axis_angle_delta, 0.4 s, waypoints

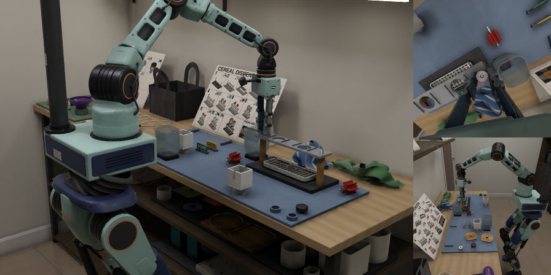R 576 -67 152, 0 0 -100, 26 97 0, 27. Base. Camera -706 -1271 669, 62 73 -30, 76 -64 1

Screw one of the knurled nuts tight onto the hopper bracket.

position: 0.0 0.0 0.0; rotation: -0.07 -0.52 0.85 0.2; gripper: 3.8
base: -0.1 -0.1 0.0
